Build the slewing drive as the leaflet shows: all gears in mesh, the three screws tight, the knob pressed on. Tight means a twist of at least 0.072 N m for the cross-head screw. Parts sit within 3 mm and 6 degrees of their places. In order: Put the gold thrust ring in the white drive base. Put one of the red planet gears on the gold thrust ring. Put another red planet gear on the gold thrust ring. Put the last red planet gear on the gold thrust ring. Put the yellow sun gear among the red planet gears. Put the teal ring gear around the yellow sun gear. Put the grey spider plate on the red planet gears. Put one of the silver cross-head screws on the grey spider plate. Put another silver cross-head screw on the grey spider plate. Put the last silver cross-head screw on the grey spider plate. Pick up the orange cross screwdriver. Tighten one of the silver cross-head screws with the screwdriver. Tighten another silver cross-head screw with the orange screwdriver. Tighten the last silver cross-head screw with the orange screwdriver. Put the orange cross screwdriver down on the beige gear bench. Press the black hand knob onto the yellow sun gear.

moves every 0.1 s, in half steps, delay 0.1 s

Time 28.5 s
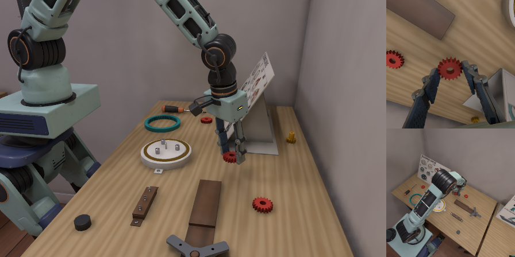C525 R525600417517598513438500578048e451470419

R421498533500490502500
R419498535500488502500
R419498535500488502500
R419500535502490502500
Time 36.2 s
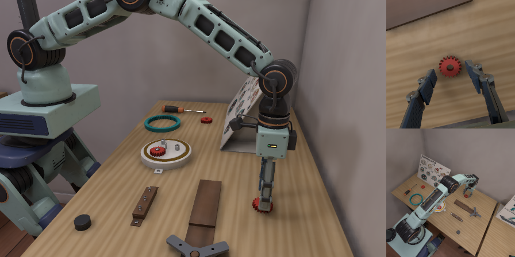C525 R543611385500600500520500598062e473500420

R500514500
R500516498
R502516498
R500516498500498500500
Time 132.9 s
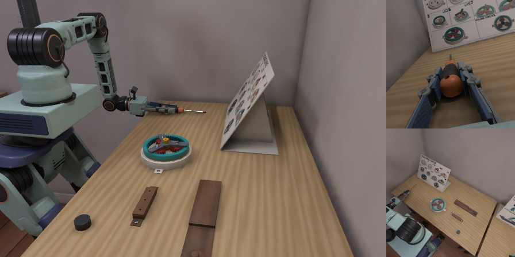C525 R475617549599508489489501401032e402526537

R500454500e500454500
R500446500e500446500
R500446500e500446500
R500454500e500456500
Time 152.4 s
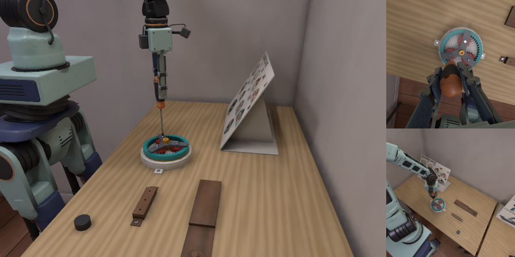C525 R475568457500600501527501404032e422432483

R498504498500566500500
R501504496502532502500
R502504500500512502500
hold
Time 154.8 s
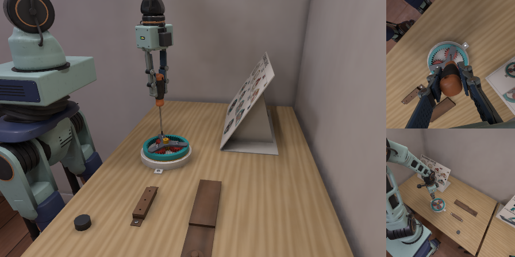C525 R473567457501600500552500586032e421425461

R499498496500392500500e502498489
R499498496500390500500
R501500496500392500500
R503500495500392500500
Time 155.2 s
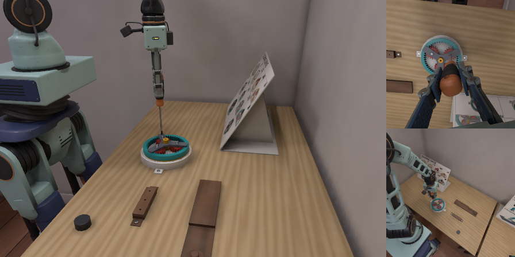C525 R474567456500600500471500596032e422425458

R504500497500390500500
R504500497500392500500
R504500497500392500500
R504500499500392500500
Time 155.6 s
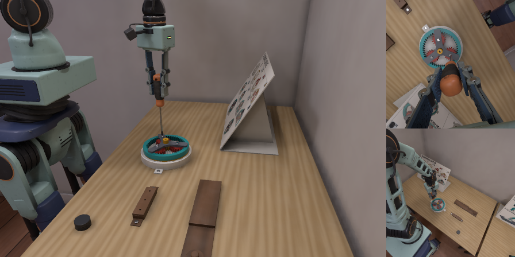C525 R475567455500600501410500544032e423425454

R502500502500390498500
R500500502500390498500
R502500502500390500500
R502500502500390500500
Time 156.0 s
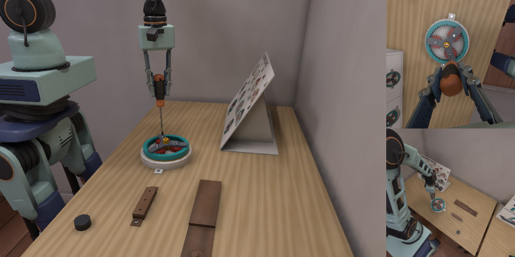C525 R475567456500600500407500463032e423425451

R503500504500392500500e503502491
R501498504500400500500
R500498502500432500500
R502500498502468500500
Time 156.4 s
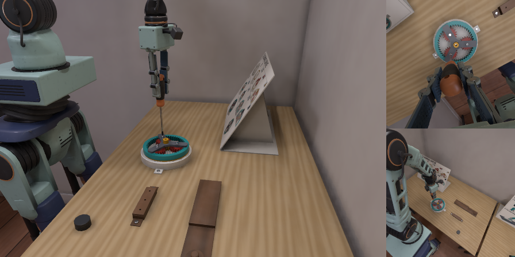C525 R476567458500600500463500407032e424425448

hold
R500500500500498500500
hold
hold
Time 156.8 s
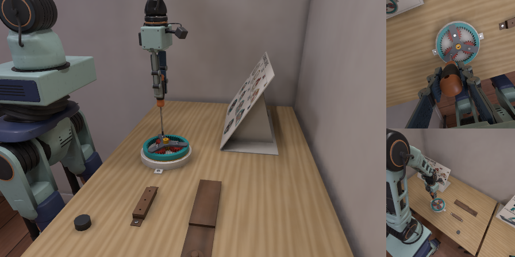C525 R476567457500600501477501403032e424425447

R500502498
R500508498
R500512500
R500512500500506500500
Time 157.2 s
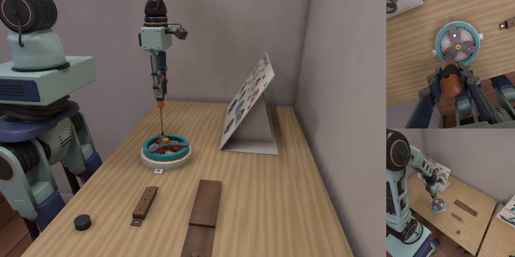C525 R475568457500600501477501403032e425425447

R498510498500544500500
R498510498500586500500
R499510496500606502500
R497510496500608502500
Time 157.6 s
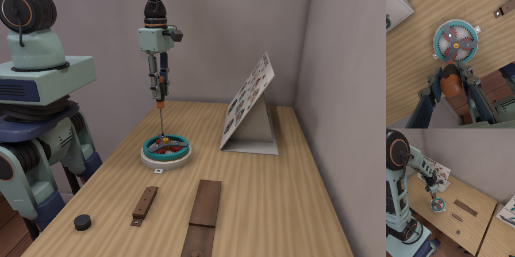C525 R476568457500600501447501415032e425425448

R496510501498608500500
R494510501498610500500
R495510497500608502500e503504526
R496510499500608502500
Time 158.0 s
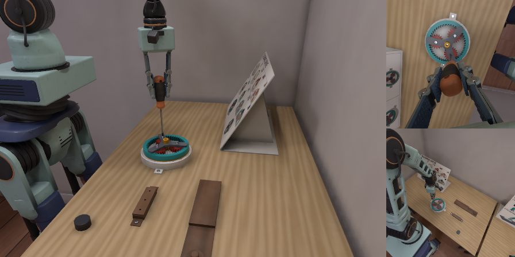C525 R476568456501600501402501481032e424425452

R496510503498610502500
R496510503498602502500
R496510499500568502500
R498510498500534502500
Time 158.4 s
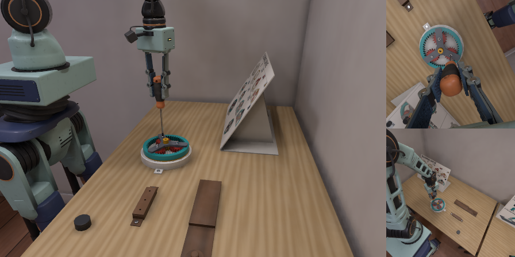C525 R475568455501600501418500557032e423425456

hold
R498510500498504502500
R498510500
hold
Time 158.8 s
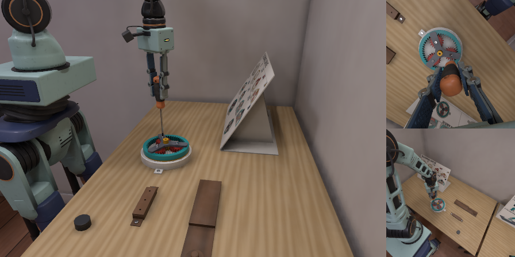C525 R475568455501600501427500568032e423426457

R498510502498508502500
R498510502498540502500
R496510501500576502500
R494510503500594500500
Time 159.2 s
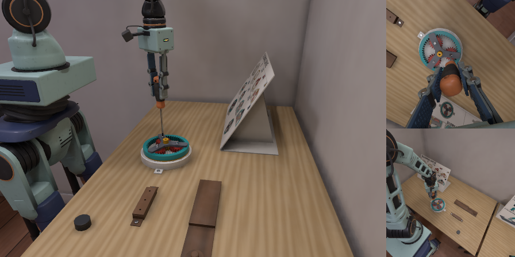C525 R475568455501600500437500577032e423426458

R496510503500596502500
R496510503500596502500
R499510504500596502500
R499510504500596502500e508508533
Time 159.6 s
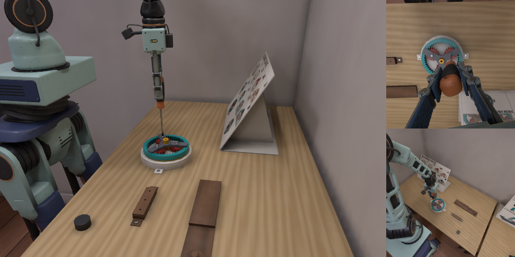C525 R474568456501600500502500600032e423426461

R499508504500596502500
R501508504500598502500
R501508504500598502500
R501508504500596502500
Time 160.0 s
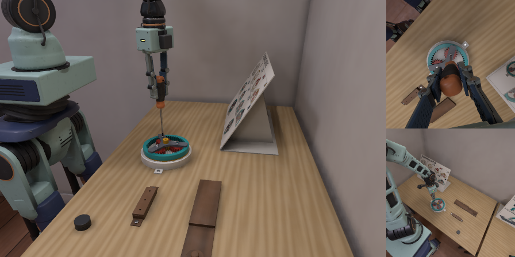C525 R473568457501600500568500573032e422427467

R502508502500590502500
R502508502500562502500
R498508502500530500500
R498508502500512500500
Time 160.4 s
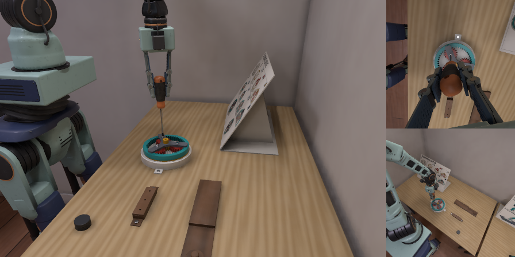C525 R474568457500600500598500520032e423428472

hold
hold
R498508502500542500500e504510522
R500508502500584500500
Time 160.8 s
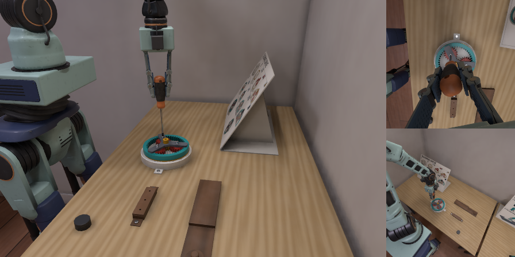C525 R474568457500600499599500515032e423428473

R500508502500600500500
R504508499500602502500
R503508495502602502500
R500508498500602500500e503526550
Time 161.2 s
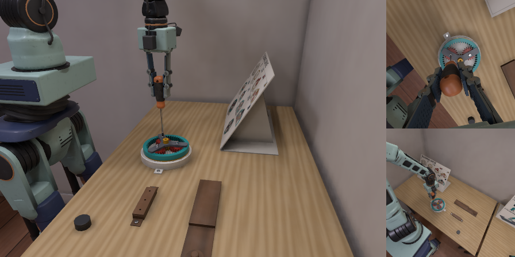C525 R474568458500600500586500449032e422431480

R500508500498600500500
R498508500498602500500
R502508500498602502500
R499508496500594502500
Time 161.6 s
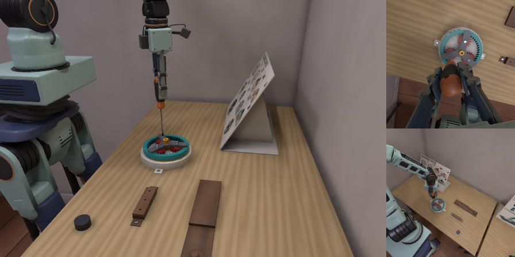C525 R475568458500600500527500404032e422436490

R498508498500564500500
R498508502498532500500
R498508502498512500500
hold
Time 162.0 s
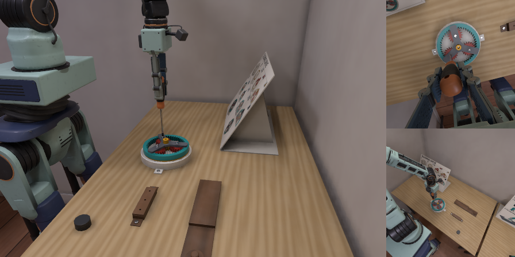C525 R476568457500600501479501402032e422440496

hold
hold
R500504500
R498498500
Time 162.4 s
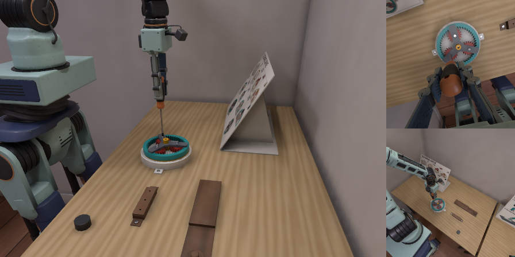C525 R476568457500600501477501403032e422440497

R498494500
R500490500500494502500
R502494502500454502500
R500498502500412500500
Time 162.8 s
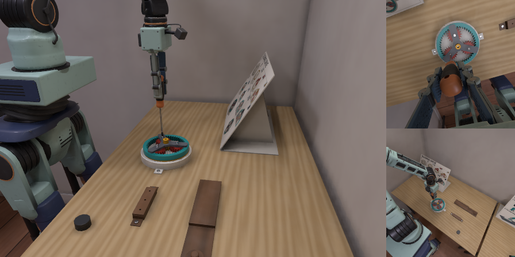C525 R475567457500600501479500402032e421440496

R501498504500394500500
R499498504500392500500
R501500504500392500500
R498500502502392500500e500478453
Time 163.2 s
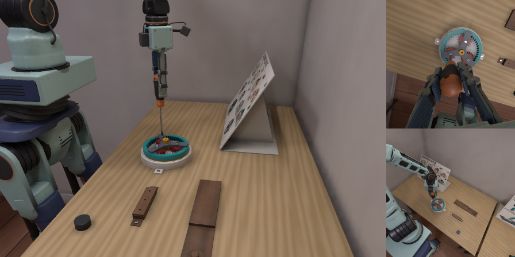C525 R475567458499600500550500413032e421434486

R496500501502392500500
R496500503500392500500
R496498503500390500500
R496498501500392500500
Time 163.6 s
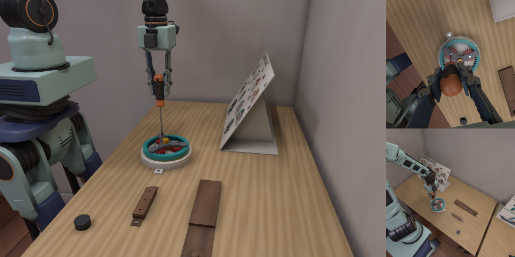C525 R474567458500600500598500478032e421429476

R495500497502392500500
R495500497502392500500
R498500498500390500500
R498500498500390500500
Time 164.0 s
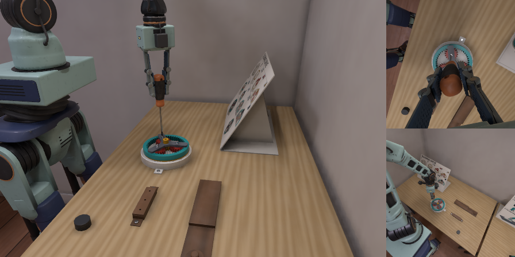C525 R473567457500600500582500557032e421427467

R498500498500392500500e501496482
R499500496500392500500
R499500496500392500500
R501500496500392500500
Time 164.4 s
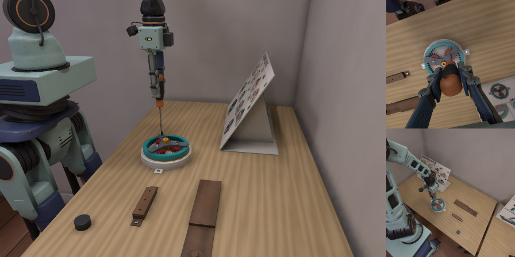C525 R473567456500600500512500599032e421426462

R501500496500390500500
R502500498500392500500
R504500499500392500500
R504498499500392500500
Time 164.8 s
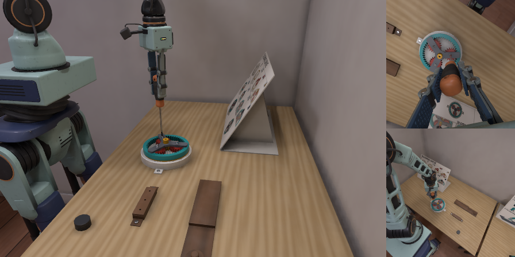C525 R474567455500600500435500576032e422425458

R504498497500390500500
R504500497500392500500
R504500497502392500500e502500489
R502500500502392500500
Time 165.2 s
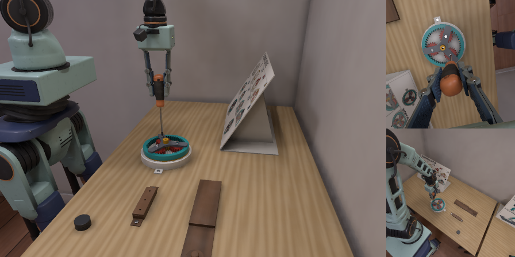C525 R475567456500600500400500504032e423425454

R500498502500390498500
R502498502500390498500
R503500504500390500500
R503500504500398500500
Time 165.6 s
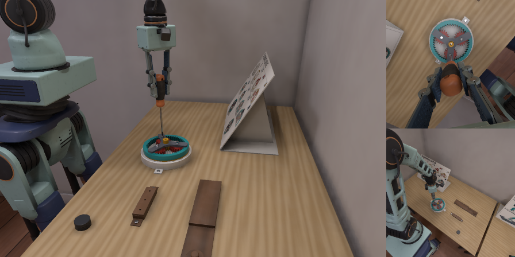C525 R476567456500600500430500429032e423425451

R501500504500432500500
R500500502500468500500
R500500500500490500500
hold
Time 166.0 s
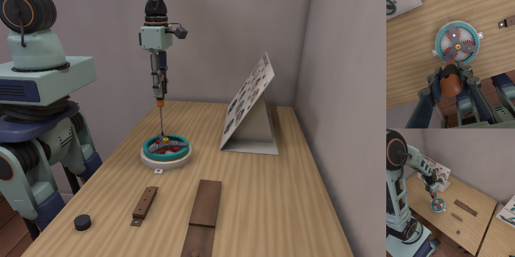C525 R476567457500600500475500403032e424425449

hold
R500504500500500500500
R500508500
R500510500
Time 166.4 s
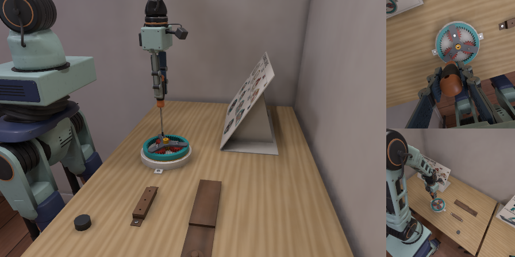C525 R476568457500600500477500403032e424425449

R500512500500506500500
R498510498500544500500
R498510498500586500500
R496510499500606500500
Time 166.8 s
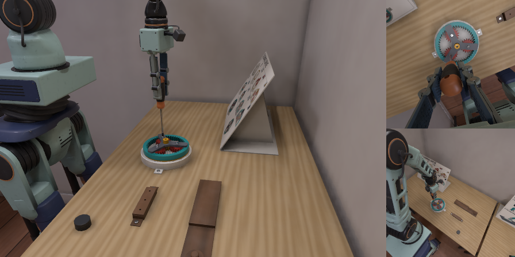C525 R476568457500600501455501411032e425426449

R499510496500610502500e504504524
R500510498500608502500
R494510499500608500500
R496510501498608500500
